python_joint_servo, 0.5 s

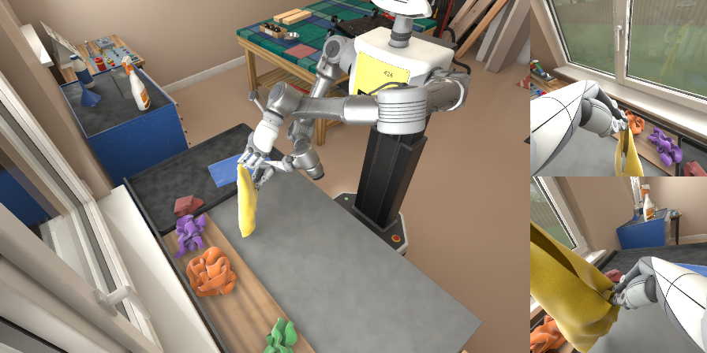R joints 27 9 -49 100 -37 -103 140, 643 -91 188, 78 12 -61, 18 -98 3, 0, tips 18 47 135, 26 56 136, 7 55 136, -11 51 131. L joints 106 37 -97 110 56 -83 163, 705 -27 409, 43 -36 -83, -65 -76 -1, 0, tips 17 -44 135, 25 -52 135, 7 -52 136, -11 -52 131. Torso joints 792. Base. Camera 1025 611 1061, -37 -59 -72, -81 58 -7
right.servo_j([0.466, 0.152, -0.848, 1.745, -0.654, -1.797, 2.439])
right.gripper.move(0.000)
right.move_thumb(0.018, 0.047, 0.135)
right.move_index(0.026, 0.056, 0.136)
right.move_middle(0.007, 0.055, 0.136)
right.move_ring(-0.011, 0.051, 0.131)
left.servo_j([1.854, 0.643, -1.693, 1.917, 0.978, -1.444, 2.841])
left.gripper.move(0.000)
left.move_thumb(0.017, -0.044, 0.135)
left.move_index(0.025, -0.052, 0.135)
left.move_middle(0.007, -0.052, 0.136)
left.move_ring(-0.011, -0.052, 0.131)
torso.move(0.792)
base.move(0.000, 0.000, 0.000)

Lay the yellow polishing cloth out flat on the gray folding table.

right.servo_j([0.463, 0.283, -0.800, 1.943, -0.441, -1.723, 2.203])
right.move_thumb(0.021, 0.070, 0.126)
right.move_index(0.022, 0.041, 0.130)
right.move_middle(0.006, 0.048, 0.132)
right.move_ring(-0.011, 0.052, 0.131)
left.servo_j([1.799, 0.780, -1.708, 1.991, 0.879, -1.290, 2.686])
left.move_thumb(0.020, -0.066, 0.126)
left.move_index(0.021, -0.040, 0.130)
left.move_middle(0.006, -0.045, 0.132)
